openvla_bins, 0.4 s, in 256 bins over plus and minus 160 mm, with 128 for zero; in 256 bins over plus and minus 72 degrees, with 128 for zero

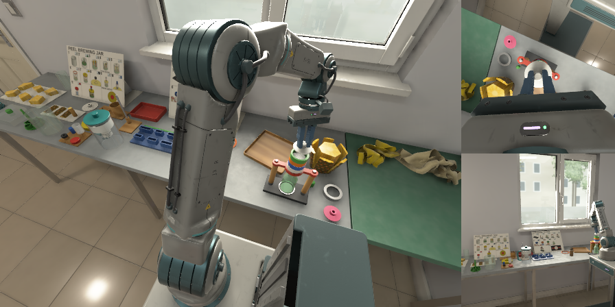R 234 -32 628, 5 85 53, -99 12 -10, 16. Base. Head -72 49. Camera 734, 0 -66 -75

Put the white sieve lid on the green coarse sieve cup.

128 141 142 128 128 128 0 128 128 128 128 128
